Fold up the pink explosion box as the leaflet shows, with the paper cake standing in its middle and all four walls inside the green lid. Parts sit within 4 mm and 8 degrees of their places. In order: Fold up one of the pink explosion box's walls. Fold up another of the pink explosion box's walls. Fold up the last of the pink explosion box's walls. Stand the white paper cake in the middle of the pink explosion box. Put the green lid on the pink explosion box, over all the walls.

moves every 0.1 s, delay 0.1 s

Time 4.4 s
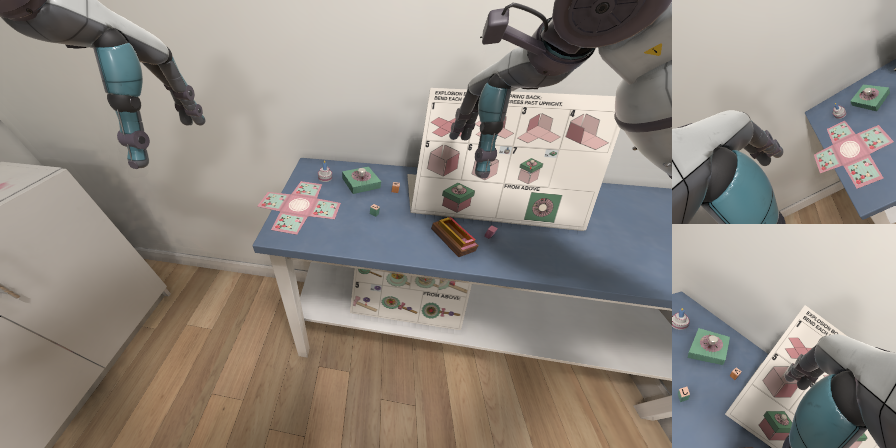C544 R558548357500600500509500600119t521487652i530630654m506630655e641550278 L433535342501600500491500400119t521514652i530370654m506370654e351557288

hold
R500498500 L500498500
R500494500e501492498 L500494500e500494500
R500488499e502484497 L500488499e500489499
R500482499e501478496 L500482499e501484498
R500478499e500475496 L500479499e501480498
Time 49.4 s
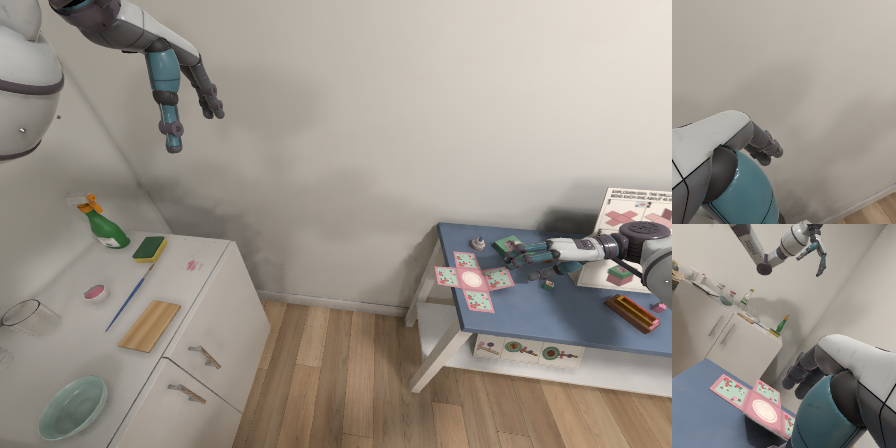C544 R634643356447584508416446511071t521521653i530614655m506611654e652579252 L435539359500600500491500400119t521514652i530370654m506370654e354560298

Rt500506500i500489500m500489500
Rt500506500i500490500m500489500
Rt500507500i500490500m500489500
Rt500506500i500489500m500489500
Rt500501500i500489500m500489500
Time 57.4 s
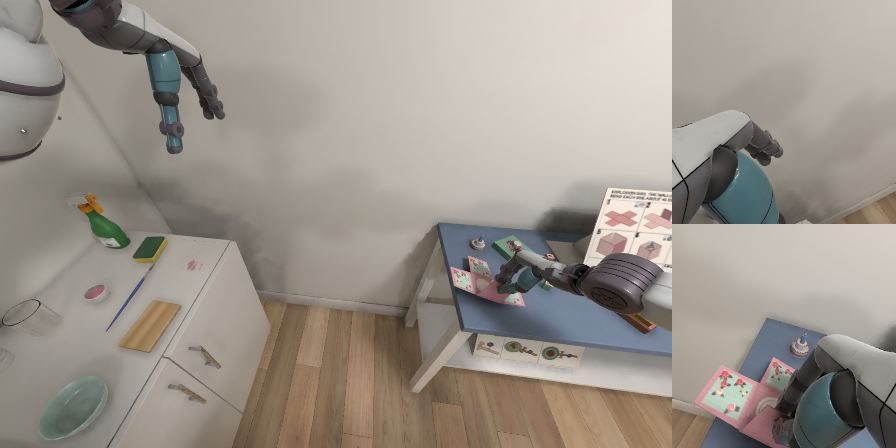C544 R612643344468595505524503597000t521548652i528564654m506566653e667554217 L435539359501600500491500400119t521514652i530370654m506370654e354560299

R514499497505500517500
R511500499503500512500
R507502499502500510500
R507502498502501509500
R508502498502501508500
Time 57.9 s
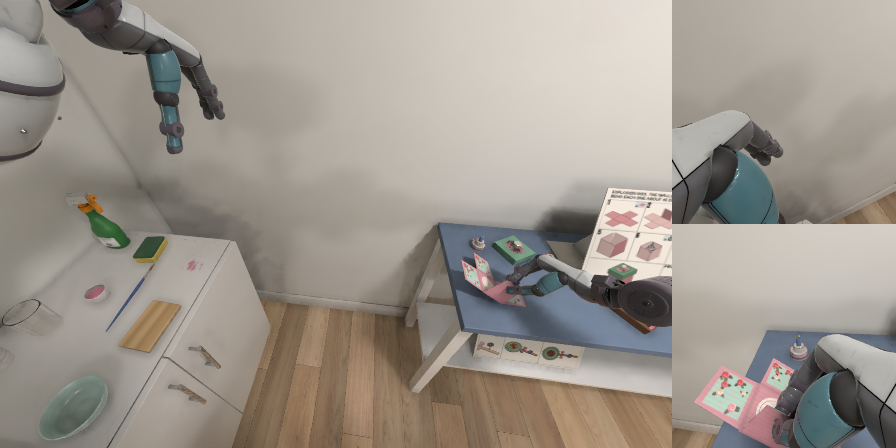C544 R617642342445583510523503597000t521548652i528564654m506566653e668547212 L435539359501600499491499400119t521514652i530370654m506370654e355560298

R508501498503500508500
R507502498503500509500
R507502498502500509500
R507502499502500508500
R506502499502500508500
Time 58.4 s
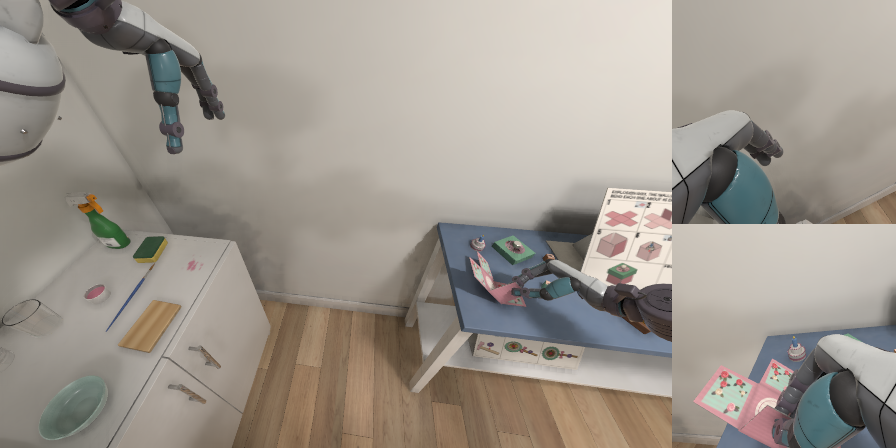C544 R620642341433573514523503597000t521548652i528564654m506566653e668547211 L435539359501600499491500400119t521514652i530370654m506370654e355560298

R505502500502501507500
R503502500502500507500e499511497
R504502500502500507500e498516494
R504503498501500507500e497519491
R506501499502500506500e497518491
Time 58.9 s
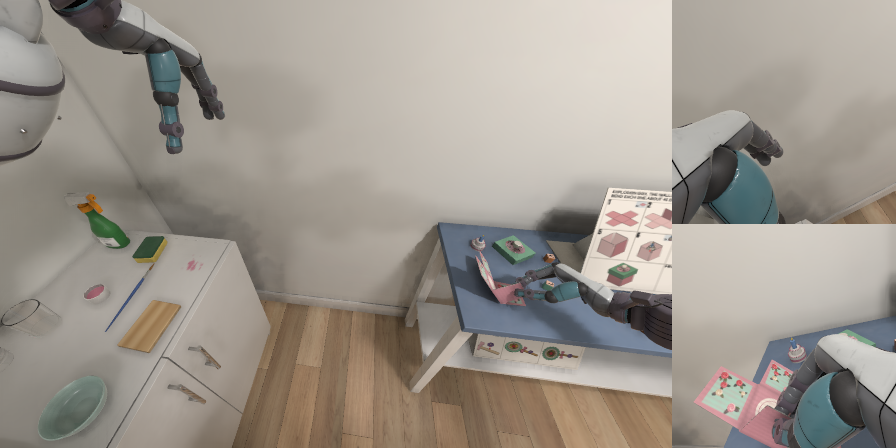C544 R622643341425564516523502597000t521548652i528564654m506566653e667551210 L435539359501600499491499400119t521514652i530370654m506370654e355560298

R505503498502500506500e497519493
R505503499502500507500e496520492
R505501499502500507500e495521491
R506503498502500509500e494525492
R509507497503500513500e489540489
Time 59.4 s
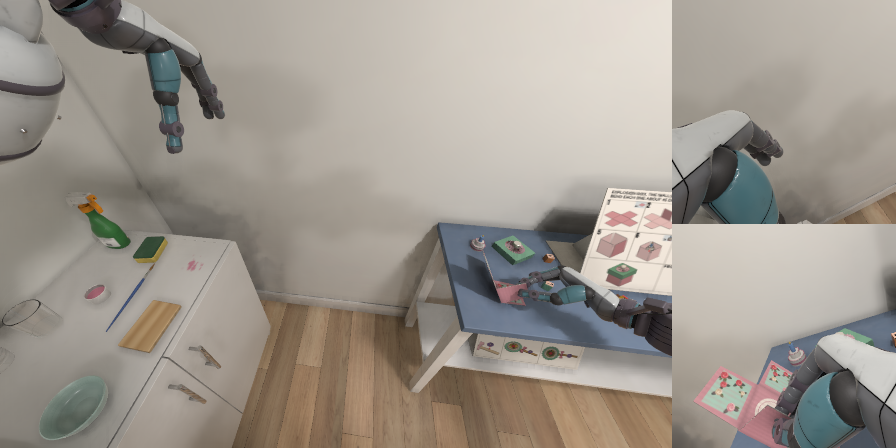C544 R625643341418554518523502597000t521548652i528564654m506566653e665561206 L435539360501600500491500400119t521514652i530370654m506370654e355560298

R509507498504500513500e487543489
R504504499502500507500e491526492
R496498501498500495500e501496498
R485492504494500481500e512459505
R479489506493500472500e518434517
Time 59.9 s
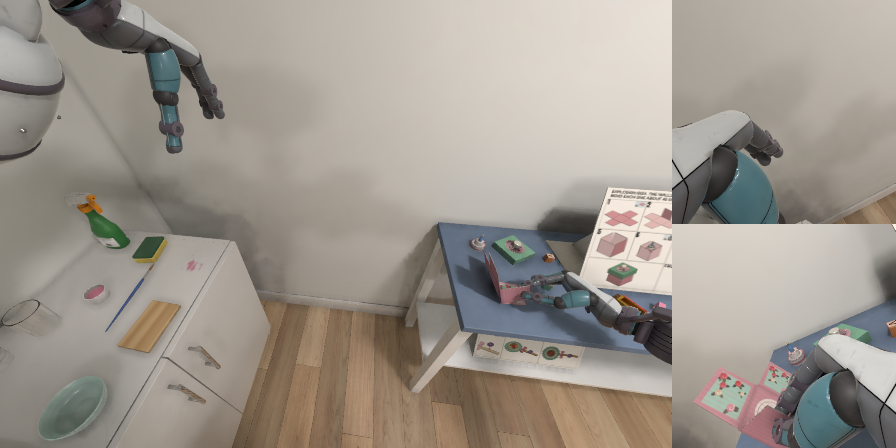C544 R625644340415548519523502597000t521548652i528564654m506566654e661573202 L435539359500600499491500400119t521514652i530370654m506370654e354560298

R482490505494500476500e513444518
R489495503496500485500e507464513
R493497502497500490500e503480509
R493500501497500490500
R492497502498500490500
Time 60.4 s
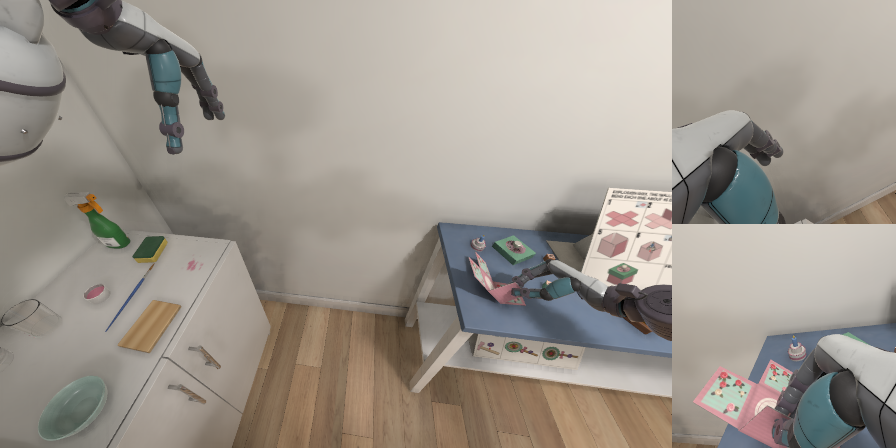C544 R619642342435575513524503597000t521548652i528564654m506566654e667551209 L435539359500600499491499400119t521514652i530370654m506370654e355560298

R491498501498499490500
R491498502497499490500
R492499503497500489500
R490500503496500487500
R488501503496500483500
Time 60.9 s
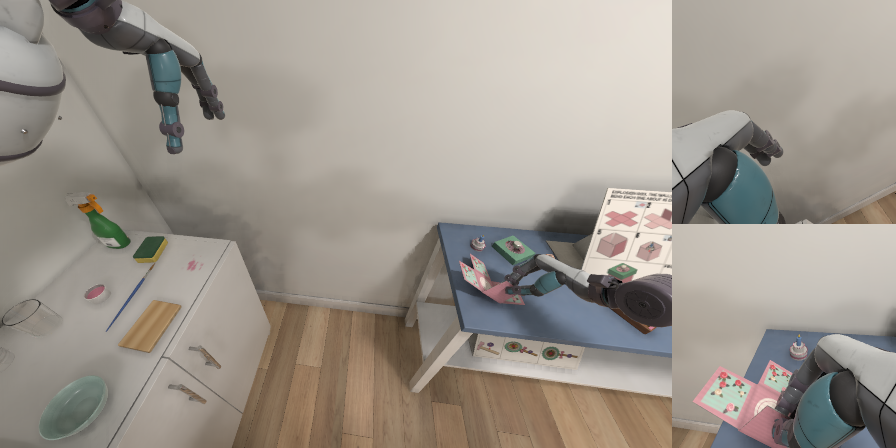C544 R616642342450586509524503597000t521548652i528564654m506566654e668550211 L435539359500600499491499400119t521514652i530370654m506370654e355560298

R486501505495500481500
R485502505495500480500
R484504503498501478500
R483507499504502476500e492532510
R483509496509502475500
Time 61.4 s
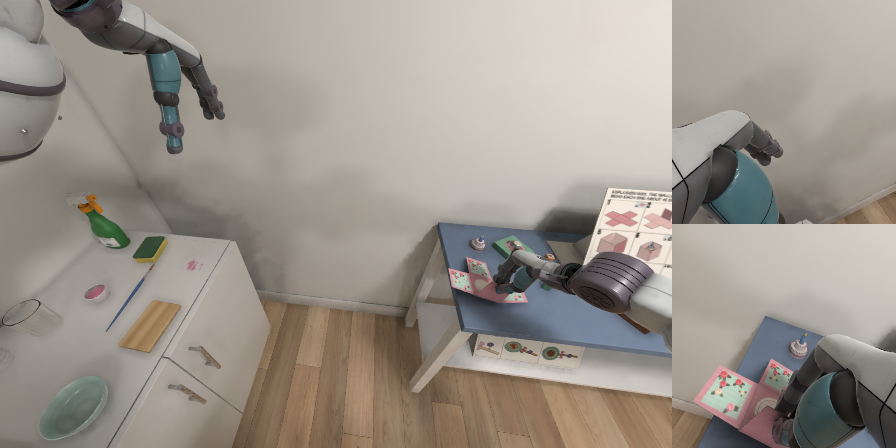C544 R610644344483599504526500597000t522548652i528564654m506566654e665564215 L435539359500600499491499400119t521514652i530370654m506370654e355560298

R487508492515502481500
R492507487520501488500
R495507485520500493500
R497505490513499496500
R498504496
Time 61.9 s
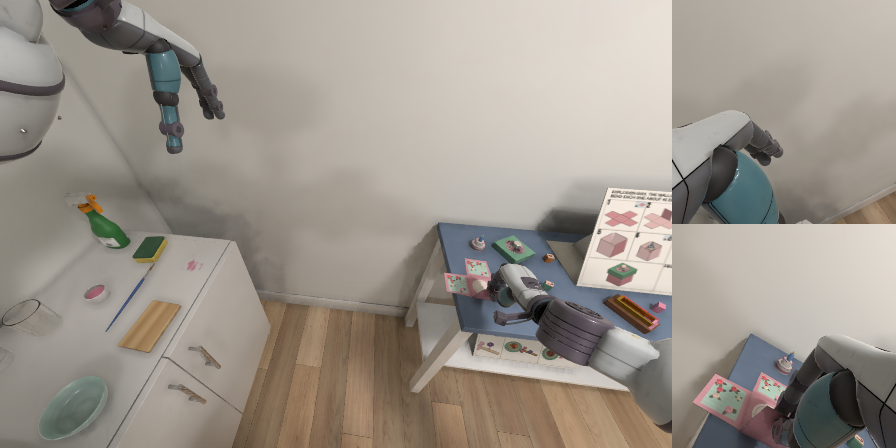C544 R606647341508594533525466591000t522548652i528564654m506566654e663572211 L435539359501600499491500400119t521514652i530370654m506370654e355560299

hold
hold
Rt503513496i500488495m500497499
Rt501504499i500496499m500499500
R501502499t500499500i500501500m500501500
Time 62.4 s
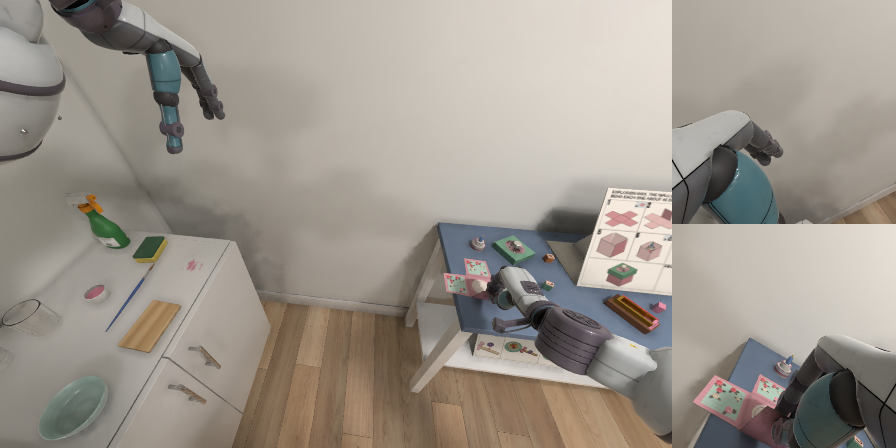C544 R606647340509593535524464590000t521548652i528564654m506566654e662573209 L435539359501600499491499400119t521514652i530370654m506370654e355560298

hold
Ri500501500m500501500
Rt500499500m500501500
Rt500497500i500503500m500503500
Rt500492500i500510499m500508500
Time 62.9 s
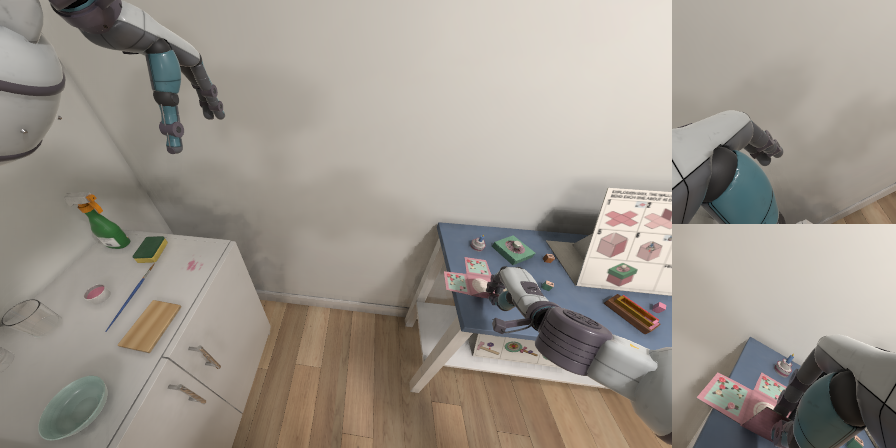C544 R606647340509593535524464590001t521546652i528566654m506568654e662573209 L435539359501600499491499400119t521514652i530370654m506370654e355560298

Rt500488501i501515500m500512501
Ri501513501m500511501
hold
Rt500499500m500503500
hold
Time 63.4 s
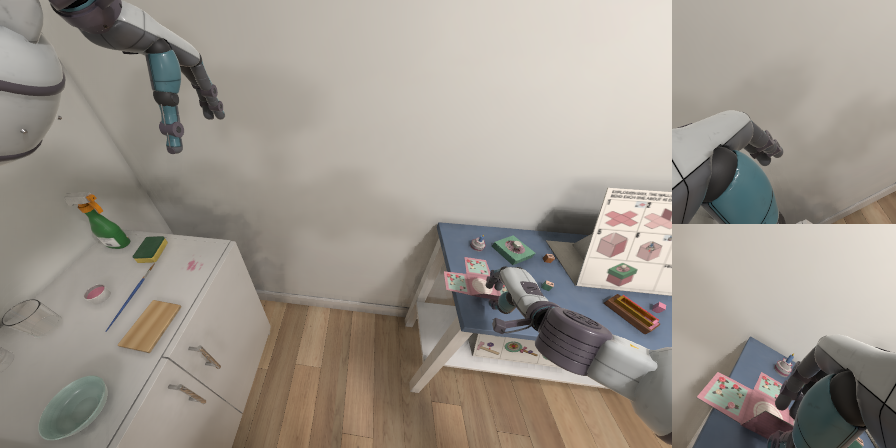C544 R606647340509593535524464590028t521534653i529582655m506582655e662573209 L435539359501600499491499400119t521514652i530370654m506370654e355560298

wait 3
R500499500
hold
R500497499
R499493498
R498487496
R498478493
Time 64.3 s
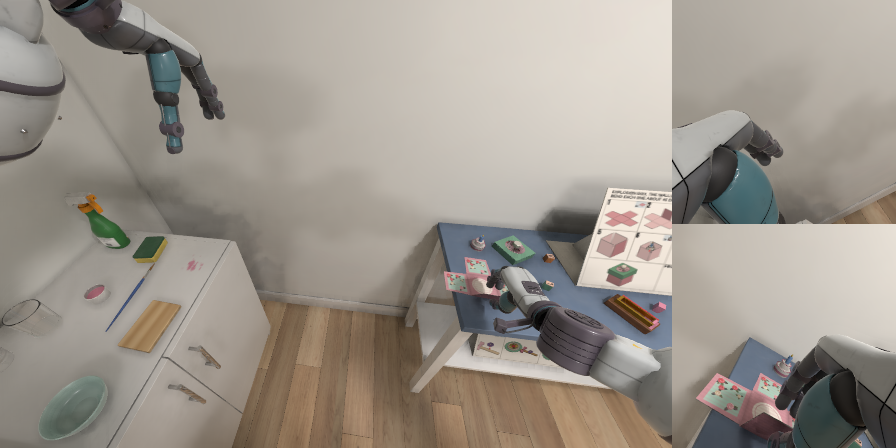C544 R606646340509593535524464590027t521534653i529582655m506582655e663571209 L435539359501600499491499400119t521514652i530370654m506370654e355560298

R499473491499498500500
R506480495493489498500
R514492501487480497500
R519497504485475497500
R518497505487477497500
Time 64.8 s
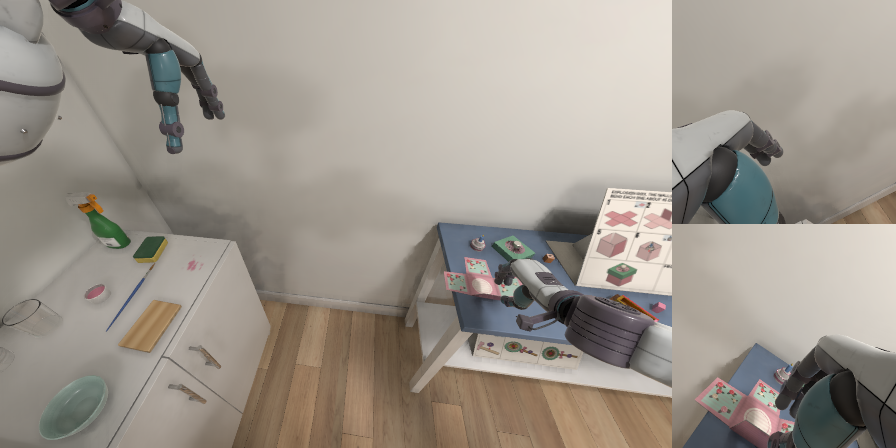C544 R608637337508596527510472596027t521534653i529582655m506582655e667553210 L435539359501600500491500400119t521514652i530370654m506370654e355560299

R515497504489480498500
R513498503489482498500
R514497504490482498500
R514498504489482498500
R514499504489481497500
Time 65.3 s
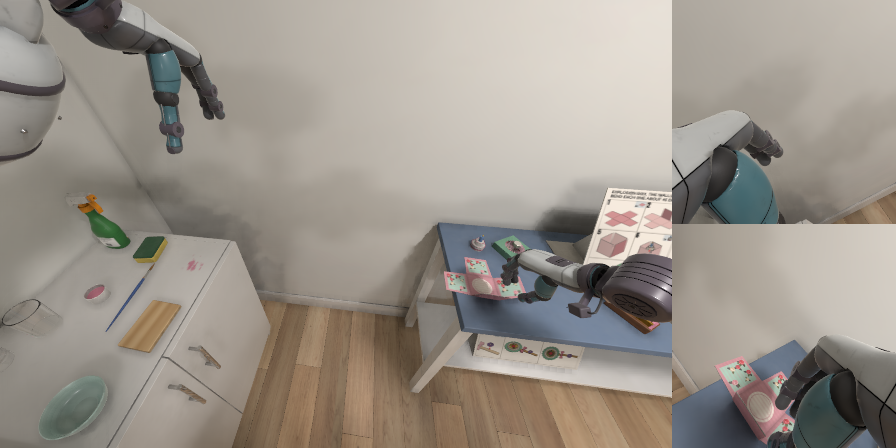C544 R616636338506599508473494596027t521534653i529582655m506582655e668547211 L435539359500600499491500400119t521514652i530370654m506370654e355560298

R513499504488480497500
R515499504489479498500e495533514
R518501505490475501500e493536518
R520504506493473505500
R519507508502474513500
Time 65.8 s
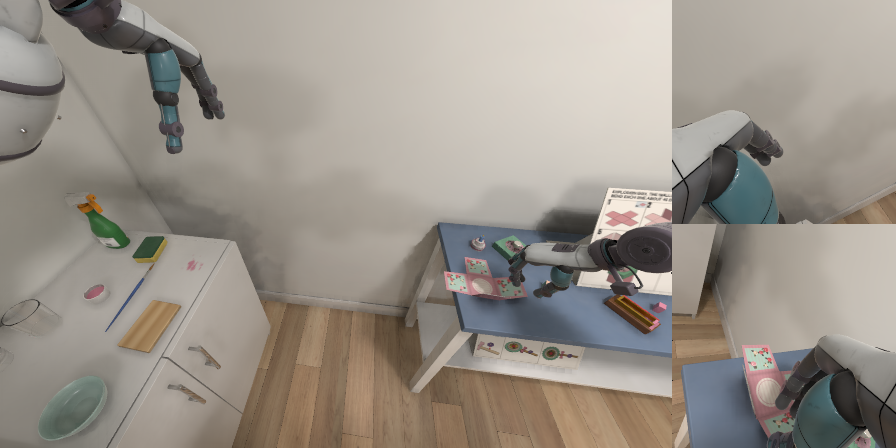C544 R624635339509599492439511578027t521534653i529582655m506582655e666560217 L435539359501600499491499400119t521514652i530370654m506370654e355560298

R519512508509477521500e490537505
R521514509514478526500e484551508
R523517510515478528500
R521518511515478527500
R517518511513480525500
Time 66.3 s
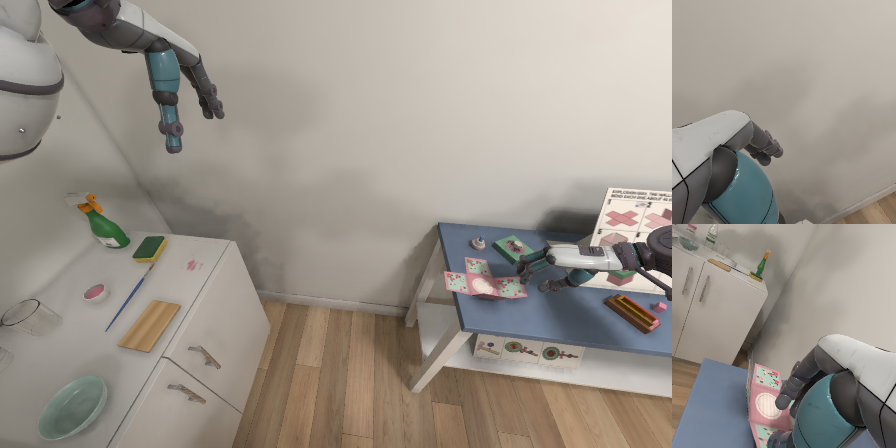C544 R632639344473596507414472543027t521534653i529582655m506582655e659581224 L435538359501600500491500400119t521514652i530370654m506370654e355560299

R513515510510483520500
R506509506505490511500
R500504502501496503500
hold
R500501498
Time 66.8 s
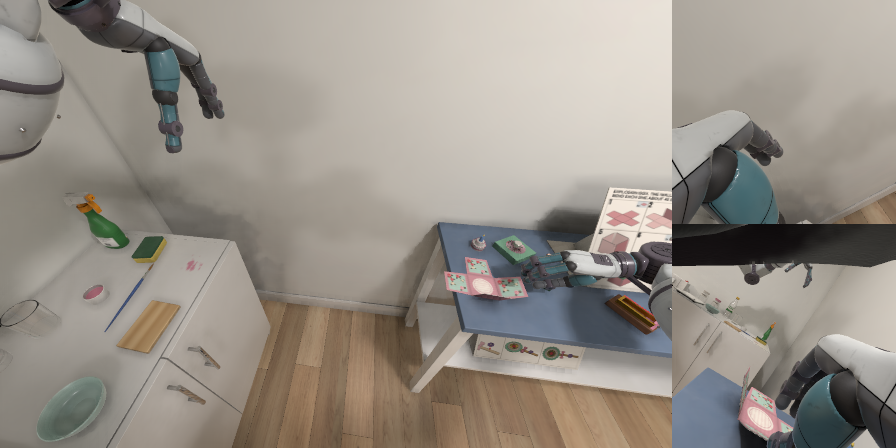C544 R636644348443581512420442516027t521534653i529582655m506582655e647597242 L435539359500600499491499400119t521514652i530370654m506370654e355560298

hold
hold
hold
hold
R500500499
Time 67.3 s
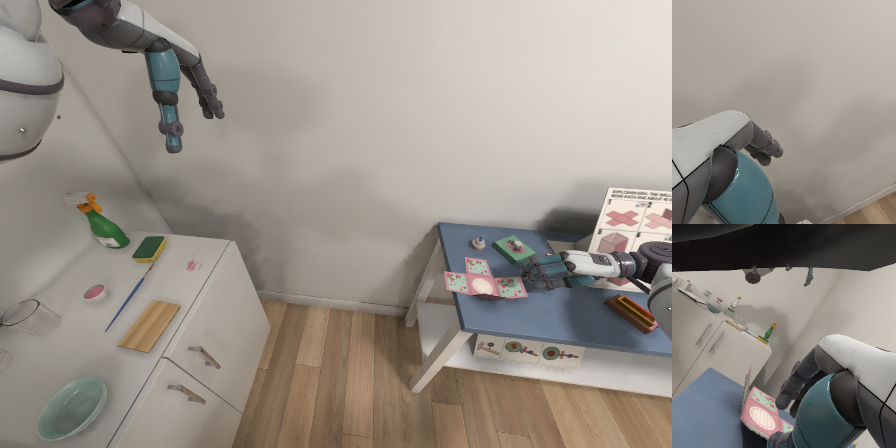C544 R636644348444582512420443517027t521534653i529582655m506582655e647597242 L435539359500600499491499400119t521514652i530370654m506370654e355560298

hold
hold
R500502500
R498510501
R496518501
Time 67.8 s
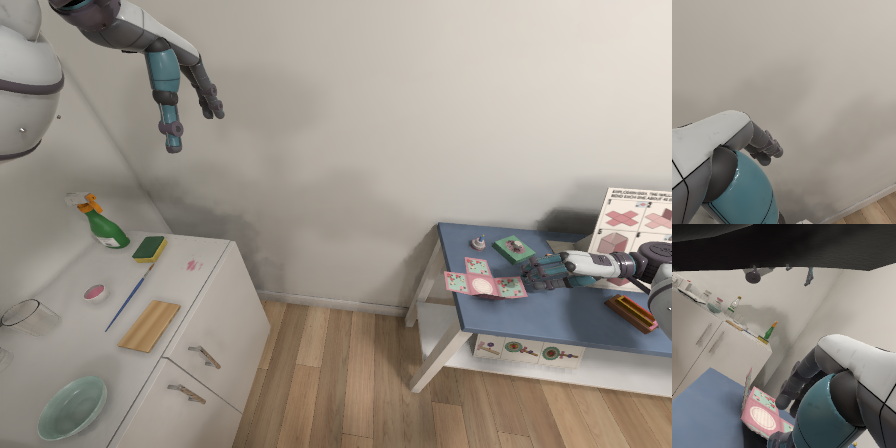C544 R637644348444582512420443517027t521534653i529582655m506582655e647597242 L435539359501600499491499400119t521514652i530370654m506370654e355560298

R497521501500499500500
R498519501
R493512501500500500500
R488505502e499501497
R490500502
